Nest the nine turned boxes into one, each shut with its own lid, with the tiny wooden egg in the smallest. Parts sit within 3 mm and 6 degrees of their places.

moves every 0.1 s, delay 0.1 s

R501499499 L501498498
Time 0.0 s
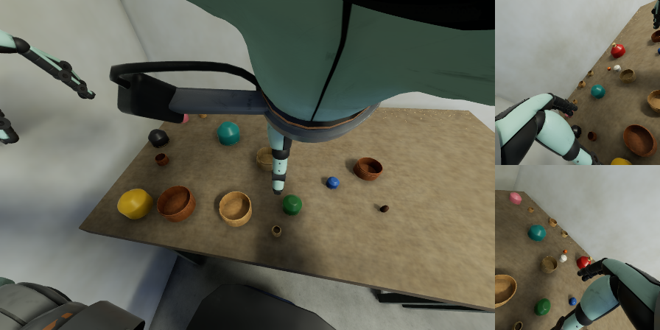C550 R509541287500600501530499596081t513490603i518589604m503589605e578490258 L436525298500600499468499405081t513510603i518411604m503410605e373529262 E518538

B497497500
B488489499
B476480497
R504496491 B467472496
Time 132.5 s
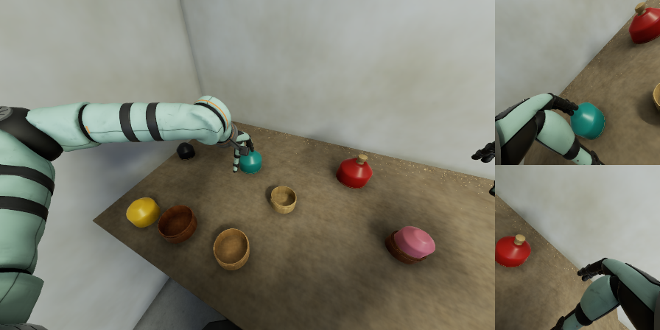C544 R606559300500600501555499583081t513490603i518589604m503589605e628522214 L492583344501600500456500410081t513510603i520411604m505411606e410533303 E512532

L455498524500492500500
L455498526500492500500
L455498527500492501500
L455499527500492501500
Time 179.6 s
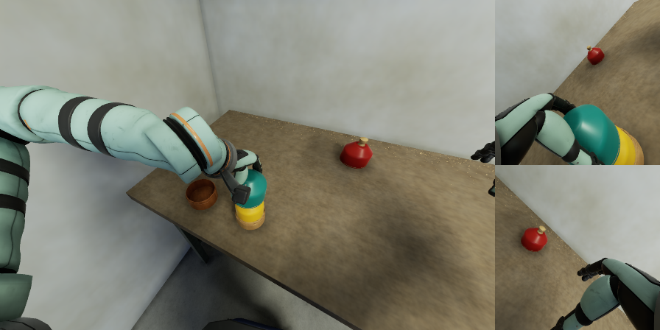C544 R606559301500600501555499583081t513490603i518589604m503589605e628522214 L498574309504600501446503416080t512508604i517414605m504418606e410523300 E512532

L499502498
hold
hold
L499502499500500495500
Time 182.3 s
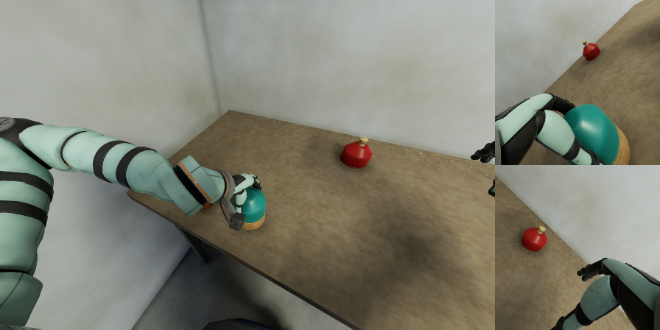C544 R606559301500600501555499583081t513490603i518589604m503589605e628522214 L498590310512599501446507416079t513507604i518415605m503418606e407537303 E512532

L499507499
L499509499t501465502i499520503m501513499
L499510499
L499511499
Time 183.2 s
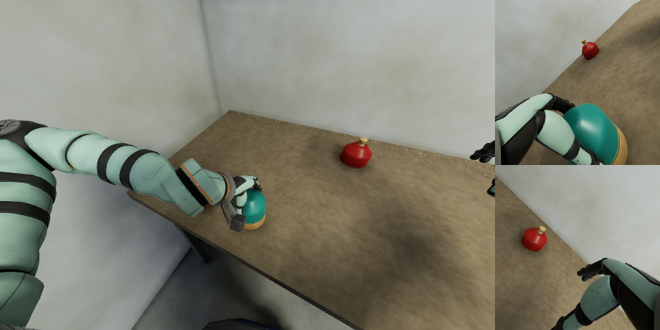C544 R606559301500600502555499583081t513490603i518589604m503589605e628522215 L498592310512599500446507416079t513506604i518414605m503417606e407538304 E512532

L500498500t500491502i500505501m500504500
Lt500501500i500499500m500499500e501497500
Lt500501499i500499500m500499500
Lt500501499i500499500m500498500
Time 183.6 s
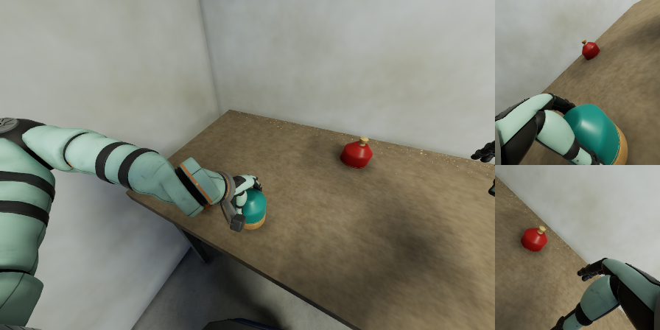C544 R606559301500600501555499583081t513490603i518589604m503589605e628522214 L498591309512599500446507416081t513509604i518413605m503416606e407537303 E512532

Lt500502499i500499500m500498500
Lt498506497i500492496m500493499
Lt500507497i500491495m500491497
Lt500505498i500493496m500492497
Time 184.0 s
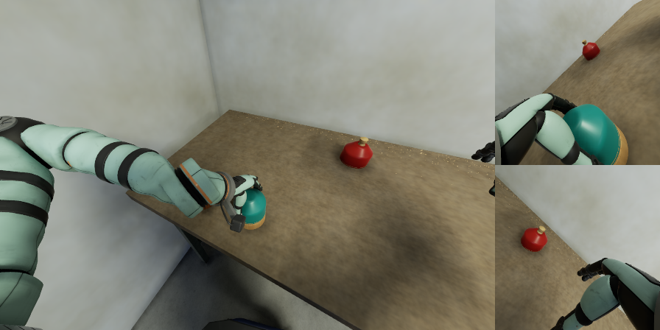C544 R606559300500600501555499583081t513490603i518589604m503589605e628522214 L498591309513599501446508416081t512511602i518410604m503413606e407537303 E512532

Lt501502499i500497498
Li500499499
Li500499499
hold
L500499499501500501500i500497498
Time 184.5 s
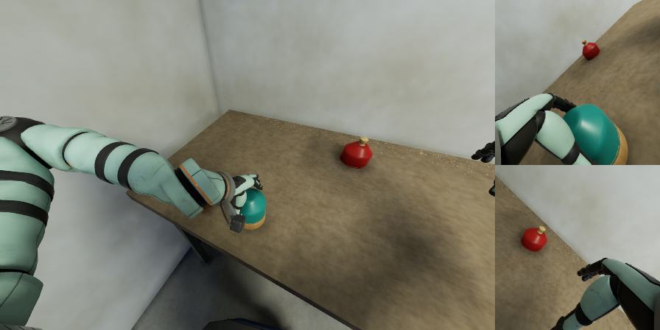C544 R606559300500600501555499583081t513490603i518589604m503589605e628522214 L498591309513599501446508416081t513515600i518408603m503405603e407537303 E512532

L500500499503500502500
L500502498505499503500t500501500
L501503498506499503500
L501503498505500503500i500497498
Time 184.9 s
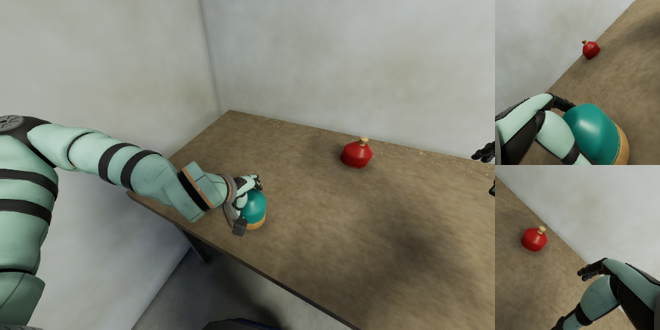C544 R606559300500600501555499583081t513490603i518589604m503589605e628522214 L498592309510599505446510416081t513516600i517408603m503405603e410537304 E512532

L500502498504500502500i501496497
Li501496497
Li501496496
L499499498i501496495
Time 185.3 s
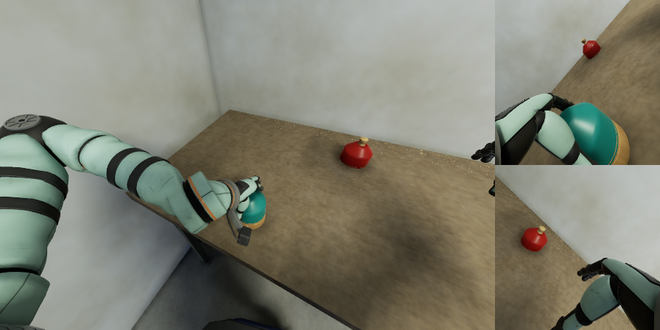C544 R606559300500600501555499583081t513490603i518589604m503589605e628522214 L499593309507599511447513417081t513516600i518406602m503405603e412538306 E512532

Li500499498
Lt500496502i500504503m500504502
Lt500491504i500507505m500509503
Lt500487504i500510505m500513502
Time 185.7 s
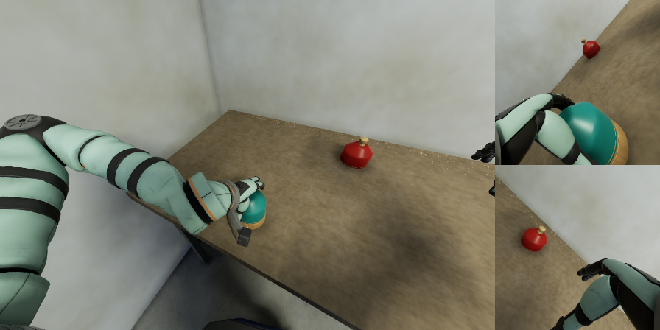C544 R606559300500600501555499583081t513490603i518589604m503589605e628522214 L499593309507599511446513417081t513516601i518404600m503405603e413538306 E512532

Lt500491502i500513503m500511501
Lt500493502i499505502m500499500
Lt500482503i499512503m500502501
Lt501468502i499519503m500506500
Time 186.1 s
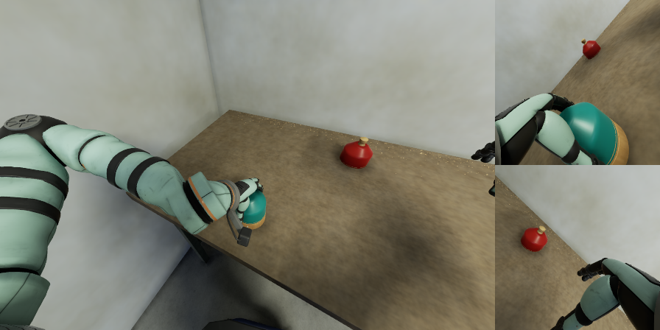C544 R606559301500600501555499583081t513490603i518589604m503589605e628522214 L499593309507599511446513417081t513509603i518412604m503415605e412538306 E512532

Li499522504m501508501
Lt501466501i499527504m501514500
hold
hold
hold
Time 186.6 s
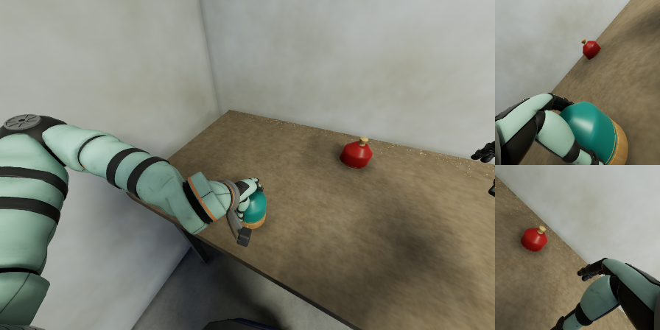C544 R606559301500600501555499583081t513490603i518589604m503589605e628522214 L499593309507599511446513417080t512505604i518411604m503415605e412538306 E512532

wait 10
L499498499
L499497499
L500494499
L500491499
L499491498
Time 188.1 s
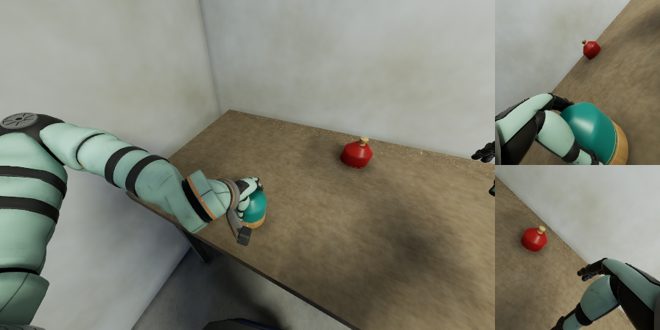C544 R606559300500600501555499583081t513490603i518589604m503589605e628522214 L499591309507599511446513417080t512505604i518412604m503415605e412537305 E512532

L498492498
L499493499
hold
L499498499t502467501i499526504m500513500
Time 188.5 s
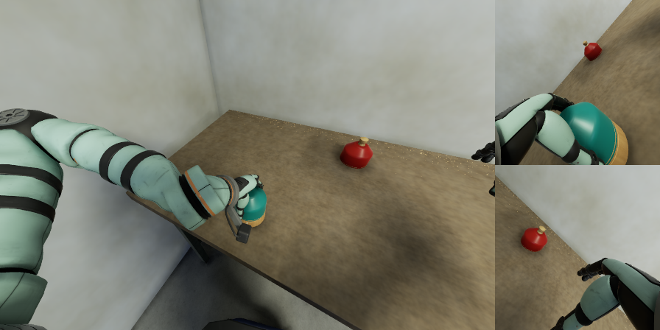C544 R606559300500600501555499583081t513490603i518589604m503589605e628522214 L499589309507599511446513417080t512505604i518412604m503415606e412535305 E512532

hold
hold
hold
L497495503
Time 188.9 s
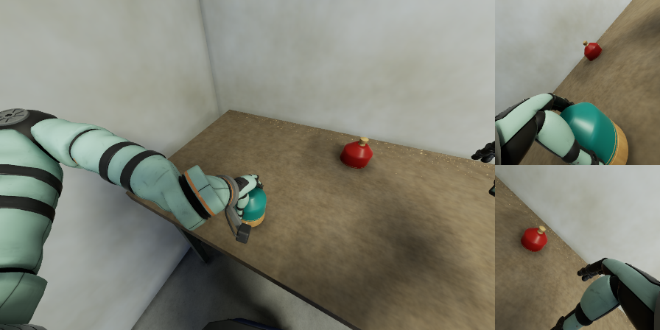C544 R606559300500600501555499583081t513490603i518589604m503589605e628522214 L499589309507599511446513417080t512505604i518411604m503415606e412535305 E512532

L495492509
L491488514
L488484517
L483480519500499499500
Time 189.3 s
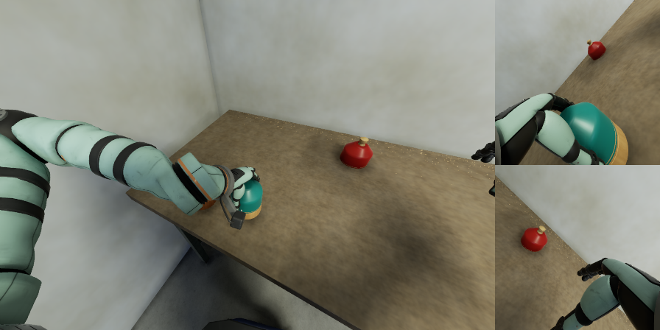C544 R606559300500600501555499583081t513490603i518589604m503589605e628522214 L496586314507599511446513417080t513505604i518411604m503415606e408533303 E512532

L478477521501499499500
L475477519
L472478516500500499500
L469479512500499499500
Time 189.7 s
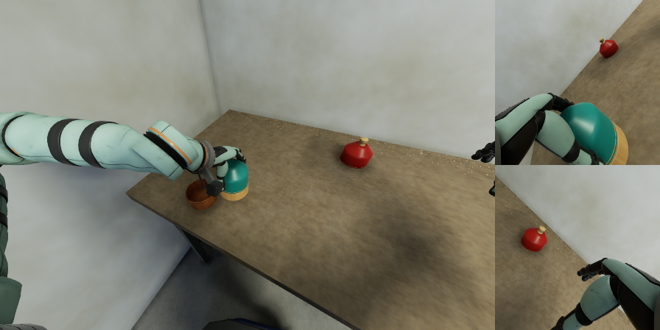C544 R606559300500600501555499583081t513490603i518589604m503589605e628522214 L486577323508599511447514416080t513505604i518411604m503415606e397530294 E512532

L467480508501499499500
L466485503
L466491500
L470499497500499499500
